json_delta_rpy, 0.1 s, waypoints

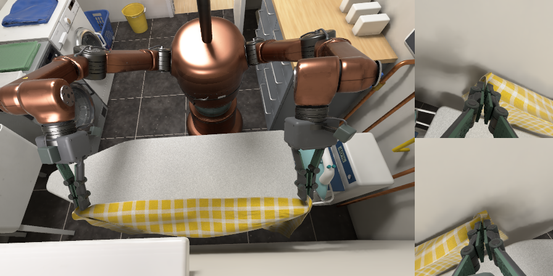R 866 -337 1220, 72 0 -69, -14 -98 -14, 2. L 866 227 1220, 72 0 -69, 7 -100 7, 2. Camera 964 22 1730, -45 -5 -89, 3 100 -7

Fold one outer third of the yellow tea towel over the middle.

{"right": {"position": {"x": -75.3, "y": -1.3, "z": -79.7}, "rotation": {"roll": -1.8, "pitch": 12.0, "yaw": 2.3}, "grip": 0.00}, "left": {"position": {"x": -75.3, "y": -0.3, "z": -80.0}, "rotation": {"roll": 1.0, "pitch": 12.0, "yaw": -1.0}, "grip": 0.00}}
